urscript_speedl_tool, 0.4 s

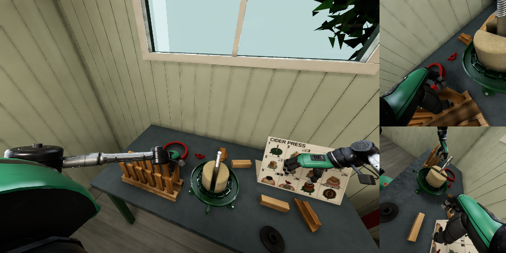R 466 501 324, 0 100 0, -86 0 51, 65, tips 15 6 124, 21 87 126, 4 87 126, -13 87 122, -27 89 109. L -81 604 454, 0 100 0, -35 0 -94, 34, tips 15 -22 124, 24 -71 125, 6 -71 125, -10 -40 65, -21 -39 59. Base. Camera 773, 0 58 81, 100 0 0

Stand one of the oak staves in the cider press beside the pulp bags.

speedl(in_tool([0.000, 0.000, 0.000, 0.00, 0.00, 0.00]), a=5) # right
rq_move(83) # right
set_thumb([0.000, 0.000, 0.000]) # right
set_index([0.000, 0.000, 0.000]) # right
set_middle([0.000, 0.000, 0.000]) # right
set_ring([0.000, 0.000, 0.000]) # right
set_little([0.000, 0.000, 0.000]) # right
speedl(in_tool([0.000, 0.000, 0.000, 0.00, 0.00, 0.00]), a=5) # left
rq_move(161) # left
set_thumb([-0.002, 0.018, 0.005]) # left
set_index([0.002, -0.014, 0.000]) # left
set_middle([0.000, -0.012, 0.002]) # left
set_ring([0.000, 0.000, 0.005]) # left
set_little([-0.002, 0.002, 0.002]) # left
set_base([0.000, 0.000, 0.000])
